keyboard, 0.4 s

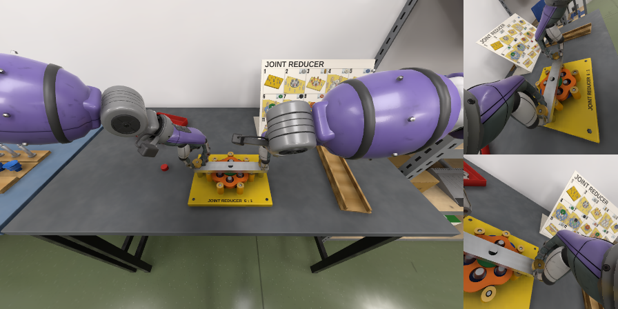R 95 338 305, -1 100 0, 20 0 98, 14, tips 16 33 123, 24 62 125, 6 61 124, -10 43 55. L -103 338 304, -1 100 0, -79 -1 -62, 17, tips 13 -32 125, 24 -63 126, 6 -65 127, -10 -41 64. Base. Head 0 45. Camera 419, 0 71 71, 100 0 0

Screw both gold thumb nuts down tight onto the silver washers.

R> e33 x14 thumb -1 -14 6 index 1 6 3 middle 0 6 3 L> d1 w1 e33 x15
